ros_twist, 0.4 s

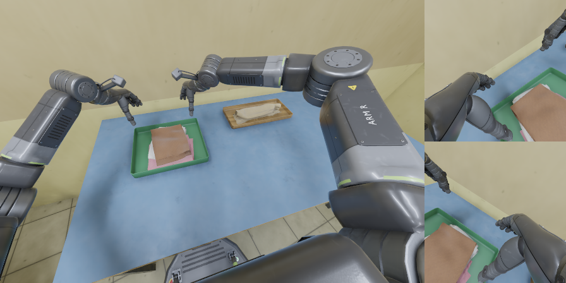R 637 -66 180, 1 26 -97, 99 15 5, 96, tips 15 -12 123, 21 106 124, 4 106 126, -13 106 122, -28 102 103. L 639 141 178, 1 -25 -97, -98 17 -6, 96, tips 15 12 123, 21 -105 124, 4 -106 125, -12 -107 122, -28 -103 103. Base. Camera 99 -22 558, 62 -19 -76, -27 -96 2

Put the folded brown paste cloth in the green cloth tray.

right_twist: {linear: {x: -0.104, y: -0.090, z: 0.045}, angular: {x: 0.00, y: -0.17, z: -0.04}}
right_gripper: {position: 0.096}
right_thumb: {thumb_x: 0.000, thumb_y: 0.000, thumb_z: 0.000}
right_index: {index_x: 0.000, index_y: 0.000, index_z: 0.000}
right_middle: {middle_x: 0.000, middle_y: 0.000, middle_z: 0.000}
right_ring: {ring_x: 0.000, ring_y: 0.000, ring_z: 0.000}
right_little: {little_x: 0.000, little_y: 0.000, little_z: 0.000}
left_twist: {linear: {x: -0.107, y: 0.060, z: 0.046}, angular: {x: 0.01, y: -0.17, z: 0.05}}
left_gripper: {position: 0.096}
left_thumb: {thumb_x: 0.000, thumb_y: 0.000, thumb_z: 0.000}
left_index: {index_x: 0.000, index_y: 0.000, index_z: 0.000}
left_middle: {middle_x: 0.000, middle_y: 0.000, middle_z: 0.000}
left_ring: {ring_x: 0.000, ring_y: 0.000, ring_z: 0.000}
left_little: {little_x: 0.000, little_y: -0.004, little_z: -0.003}
cmd_vel: {linear: {x: 0.000, y: 0.000}, angular: {z: 0.000}}
